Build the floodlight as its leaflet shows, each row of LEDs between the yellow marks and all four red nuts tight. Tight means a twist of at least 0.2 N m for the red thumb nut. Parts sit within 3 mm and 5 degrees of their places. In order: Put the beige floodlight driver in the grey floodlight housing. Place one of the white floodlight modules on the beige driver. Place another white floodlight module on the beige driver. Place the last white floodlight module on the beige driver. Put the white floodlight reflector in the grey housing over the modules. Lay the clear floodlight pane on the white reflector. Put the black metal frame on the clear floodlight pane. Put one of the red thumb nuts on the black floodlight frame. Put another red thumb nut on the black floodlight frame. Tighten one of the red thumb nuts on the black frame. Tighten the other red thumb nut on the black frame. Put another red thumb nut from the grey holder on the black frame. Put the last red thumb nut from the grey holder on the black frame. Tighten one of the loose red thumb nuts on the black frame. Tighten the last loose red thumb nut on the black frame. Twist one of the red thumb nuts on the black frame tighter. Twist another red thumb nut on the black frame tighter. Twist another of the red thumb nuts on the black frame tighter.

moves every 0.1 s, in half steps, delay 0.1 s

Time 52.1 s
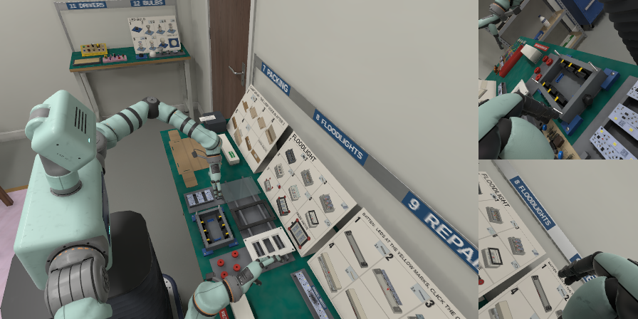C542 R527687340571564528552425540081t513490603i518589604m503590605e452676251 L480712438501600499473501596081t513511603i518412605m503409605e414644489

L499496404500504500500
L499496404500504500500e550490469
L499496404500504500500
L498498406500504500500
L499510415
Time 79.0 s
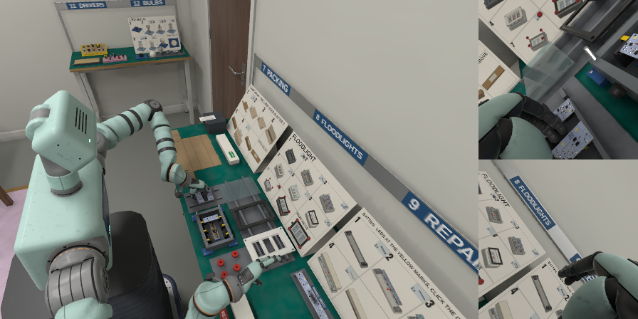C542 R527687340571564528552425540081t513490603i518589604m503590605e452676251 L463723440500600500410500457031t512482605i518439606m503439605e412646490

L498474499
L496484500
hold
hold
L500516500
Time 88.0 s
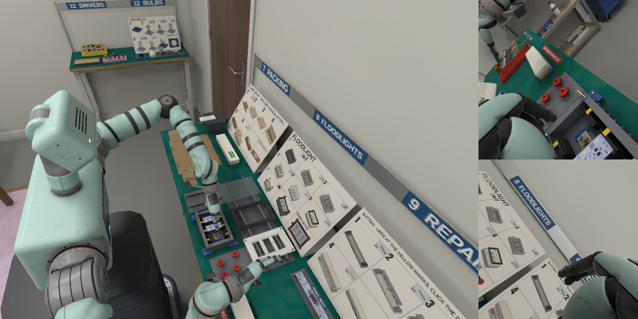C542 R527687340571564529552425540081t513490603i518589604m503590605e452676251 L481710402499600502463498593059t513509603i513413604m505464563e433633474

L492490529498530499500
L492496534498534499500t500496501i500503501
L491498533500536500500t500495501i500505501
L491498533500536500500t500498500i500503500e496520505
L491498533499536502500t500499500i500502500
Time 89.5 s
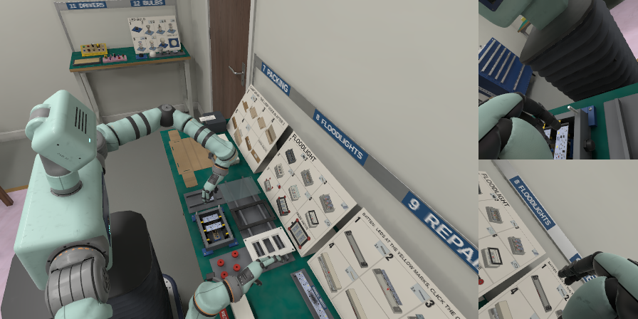C542 R527687340571564529552425540081t513490603i518589604m503590605e452676251 L476709429500600499559501581037t513496605i513429605m505463563e431645477

L492496534500536500500t500497500i500505500
L492498534502536501500t500497500
L491498531502536501500t500493500i500505500
L491498533500536500500t500499500i500502500m500500499
L491502533500534500500t500498500i500503500m500500498
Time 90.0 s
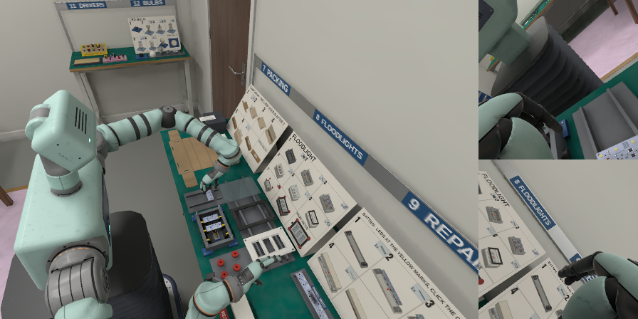C542 R527687340571564528552425540081t513490603i518589604m503590605e452676251 L475709438500600499583501556029t513490605i513435605m505463563e432645476

L491510531502532501500t500498500i500503500m500500499
L492526525502526501500t500496500i500503500
L495548513500514500500t500495500m500500501
L497550503t500495500
L498526499t500499500
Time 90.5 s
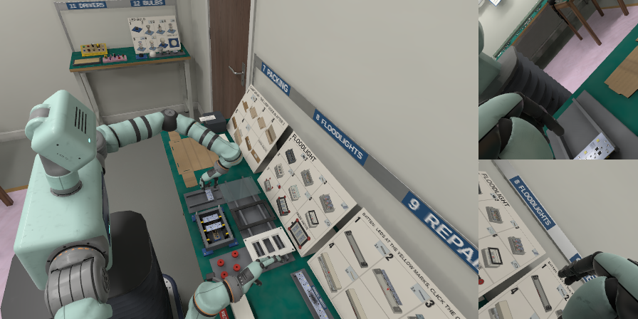C542 R527687340571564528552425540081t513490603i518589604m503590605e452676251 L474717444499600499593502536023t513486605i513438605m505463562e433651474

L497504501t500498500i500504500m500500499
Li500501500m500500501
Lt500496499i500503499m500500499
L498504499500502500500t500498500i500499500m500500501
L500522500502504501500
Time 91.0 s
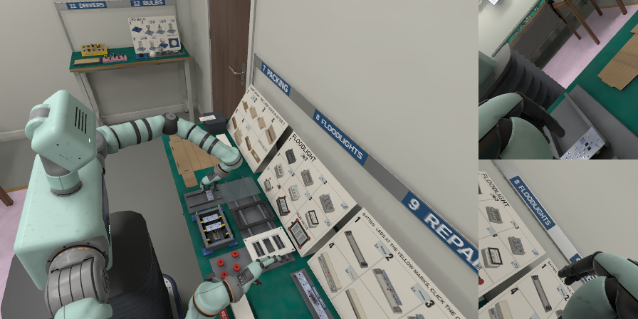C542 R527687340571564529552425540081t513490603i518589604m503590605e452676251 L474719444499600499593501536018t513483604i513441605m505463562e433652473

L499532502503504499500t500497500i500503500
L497522501t500495500
L496508500i500505500
Lt500499500i499500500
Lt500498500i500502500m500500498
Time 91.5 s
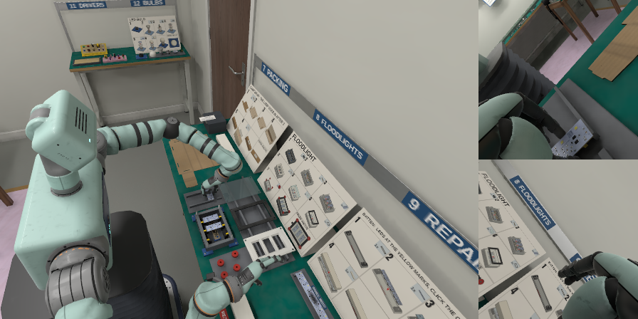C542 R527687340571564529552425540081t513490603i518589604m503590605e452676251 L474725444499600500594501534013t513479605i513443605m505464563e434656472

Lt500497499i500503499
Lm500500497
L497492501
L497488501i500502500
hold
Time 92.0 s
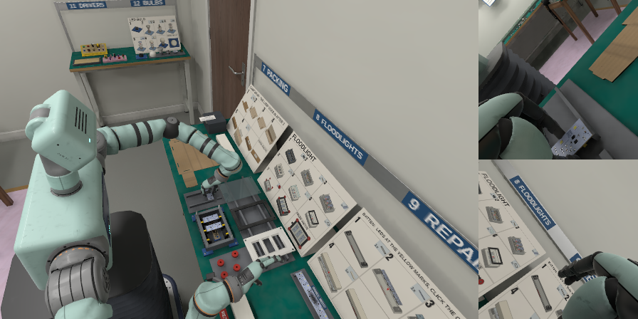C542 R527687340571564529552425540081t513490603i518589604m503590605e452676251 L474724444499600500594501534013t513478604i513444605m505463560e434655472

hold
hold
L498460499
L499426497500498500500
L500434485499488502500
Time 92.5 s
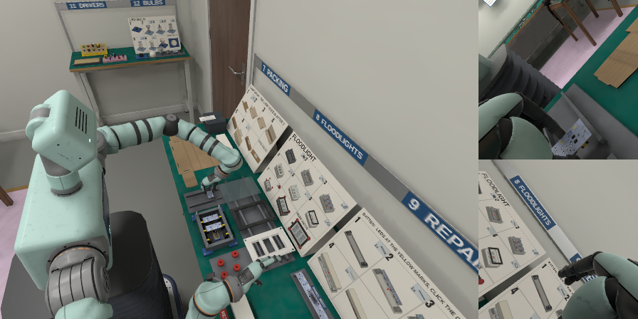C542 R527687340571564529552425540081t513490603i518589604m503590605e452676251 L474716444499600500594500535012t513478604i513443605m505464559e433650474

L503458473497476501500
L508480466498468499500
L508492460498464499500
L507496457497464501500
L507498457497464501500
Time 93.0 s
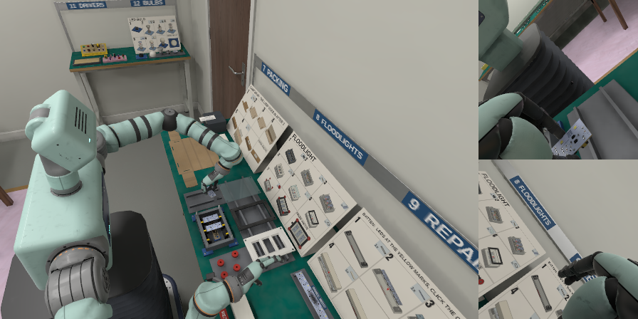C542 R527687340571564528552425540081t513490603i518589604m503590605e452676251 L476711434499600499580501560012t513478604i513443605m505464559e433648474

L507498457498462499500
L506496459498462499500
L508496460498462499500
L509498458498462499500
L507498457498464499500
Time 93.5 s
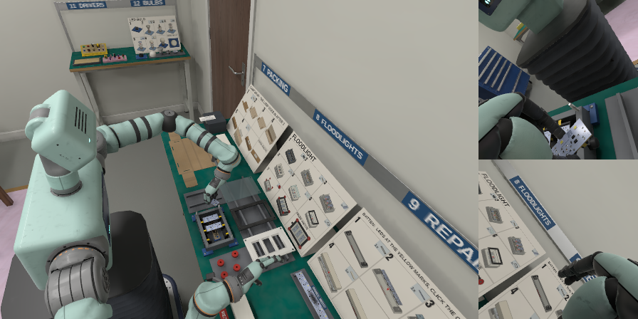C542 R527687340571564528552425540081t513490603i518589604m503590605e452676251 L479711422499600498553502585012t513478604i513443605m505464559e433650475

L506498459498464499500
L506498459498462499500e499498502
L506498459498462499500e499494502
L509496458498462499500e500496500
L509496458498462499500e503496499
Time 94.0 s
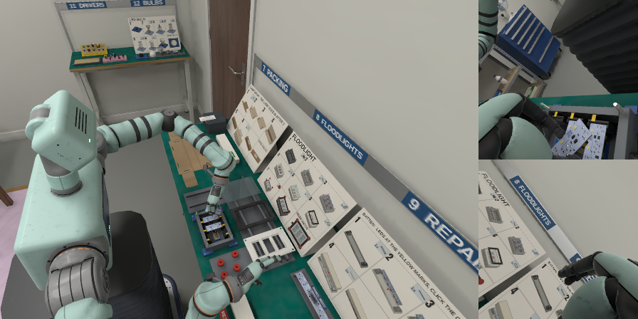C542 R527687340571564528552425540081t513490603i518589604m503590605e452676251 L482711410499600497519503598012t513478604i513443605m505464559e432649475

L506496459498464499500e503494497
L506498459498464499500e507490494
L506498459498462499500
L507498457498462499500
L509498458499464497500
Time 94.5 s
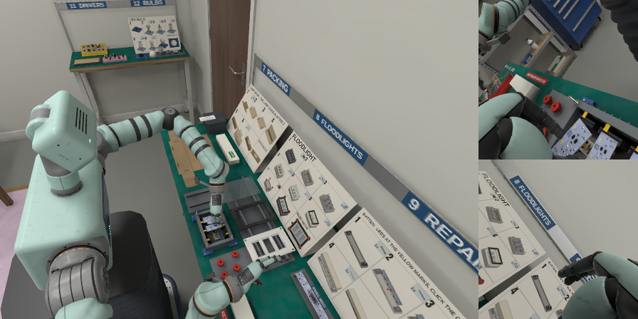C542 R527687340571564528552425540081t513490603i518589604m503590605e452676251 L484711398500600496483504598012t513478604i513443605m505464559e435645473

L507504462499466497500
L502528475498478499500
L498548490498490499500
L498534499
hold
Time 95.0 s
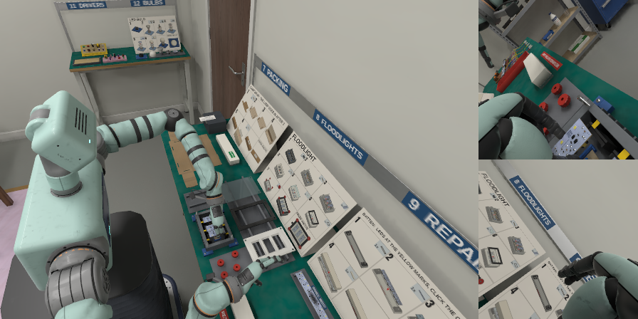C542 R527687340571564528552425540081t513490603i518589604m503590605e452676251 L486719392501600495465505594012t513478604i513443605m505464559e438645469

hold
hold
L497498501
hold
L497506501503500497500e506490492
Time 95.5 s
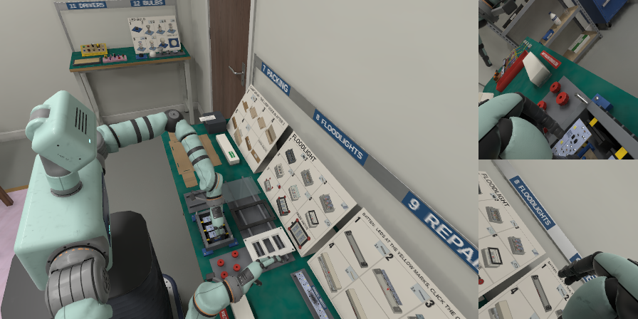C542 R527687340571564529552425540081t513490603i518589604m503590605e452676251 L486719392501600495465505594012t513478604i513443605m505464559e438645469

L496512500507498494500e510486487
L496514500e506500492
L496516500e504512495
L497508501e501510498
Le500506500
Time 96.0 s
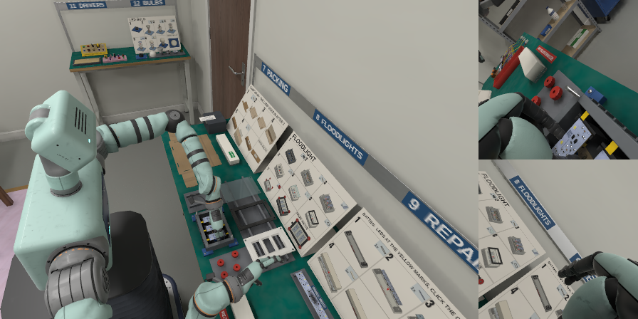C542 R527687340571564529552425540081t513490603i518589604m503590605e452676251 L485723392504600498465503594012t513478604i513443605m505464559e440644467

hold
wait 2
Rt500497499i500504498m500501499
Rt500490495i500511494m500507496
Rt500484490i500517489m500514491
Rt499483488i500518487m500514491
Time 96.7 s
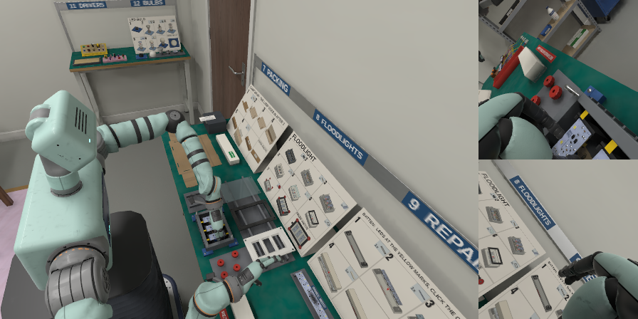C542 R527687340571564529552425540081t513484601i518593603m503593603e452676251 L485723392504600498465503594012t513478604i513443605m505464559e440644467

Rt499488490i500515489m500515490
Ri500509491m500510493
Rt499497497i500504496m500506495
Rt501498498
R495498502499500502500t501500499i500499500 Lt500499500
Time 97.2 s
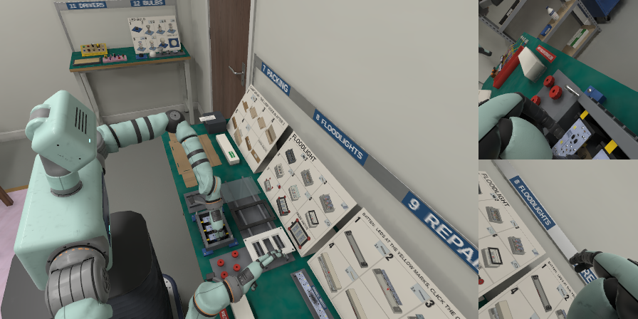C542 R527687340571564529552425540081t512469590i518611590m503610591e452676251 L485723392504600498465503594012t513478604i513443605m505464559e440644467

R484504513495500511500t501500500 Li500501500
R473512523492500520500i500498501 Lt500501500i500499500
R464518528487498527500t500503502i500497502m500499500 Lt500501500i500498500
R458522532485498531500t500501502i500499502m500498502 L497494501t500502500i500498500
R457524534484498532500t500504503i500498501m500498501 L497480501
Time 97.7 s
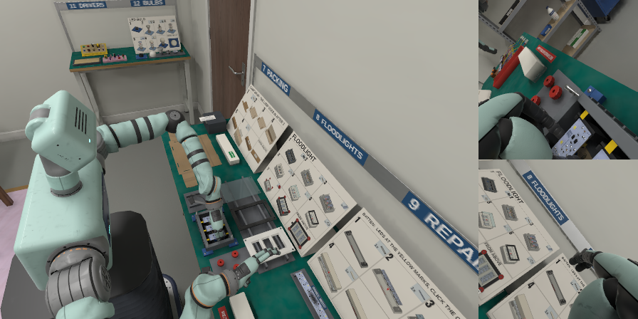C542 R521691345559577524564438545081t513470590i518608591m503610591e459674254 L485723392504600498465503594014t513479604i513442605m505464559e440644467

R457522534484498532500t500500501i500500501m500499502 L497462501t500501500i500499500m500500501
R460522533486498533500t500502501i500497501m500499500 L497438503i500499500m500500502
R460522533487498531500t500505503i500495503m500498501 L494422510501496498500
R464520530487498527500t500500499i500498501m500499500e538504540 L487434531500484496500t500501500m500500502e473434523
R470514524488498523500t500503502i500497502m500498501e531502535 L481456557498472495500e461434531
